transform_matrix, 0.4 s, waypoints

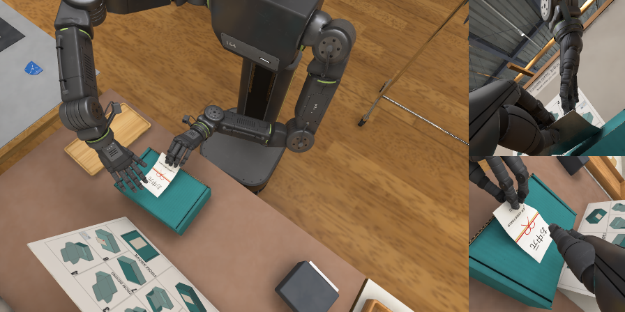R 581 -144 133, 2 -22 -98, 25 95 -21, 24, tips 47 87 62, 22 120 81, 4 127 89, -15 122 82, -34 103 72. L 501 -48 115, 91 -5 -42, -42 3 -91, 0, tips 12 -34 104, 18 -42 105, 3 -45 105, -10 -40 102, -23 -40 92. Base. Camera 709 240 861, -39 -16 -91, -50 87 6
right matrix: -0.969 0.248 0.019 0.581 0.237 0.946 -0.220 -0.144 -0.073 -0.208 -0.975 0.133; gripper: 0.024; thumb: 0.047 0.087 0.062; index: 0.022 0.120 0.081; middle: 0.004 0.127 0.089; ring: -0.015 0.122 0.082; little: -0.034 0.103 0.072
left matrix: -0.057 -0.417 0.907 0.501 -0.998 0.025 -0.052 -0.048 -0.001 -0.909 -0.418 0.115; gripper: 0.000; thumb: 0.012 -0.034 0.104; index: 0.018 -0.042 0.105; middle: 0.003 -0.045 0.105; ring: -0.010 -0.040 0.102; little: -0.023 -0.040 0.092
base: 0.000 0.000 0.000

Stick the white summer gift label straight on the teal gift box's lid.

right matrix: -0.969 0.248 0.020 0.581 0.238 0.946 -0.219 -0.144 -0.073 -0.208 -0.975 0.133; thumb: 0.046 0.087 0.063; index: 0.023 0.120 0.081; middle: 0.004 0.129 0.085; little: -0.033 0.103 0.071
left matrix: -0.068 -0.404 0.912 0.525 -0.998 0.031 -0.061 -0.047 -0.003 -0.914 -0.405 0.113; thumb: 0.013 -0.041 0.101; index: 0.017 -0.037 0.103; middle: 0.003 -0.042 0.104; ring: -0.011 -0.040 0.102
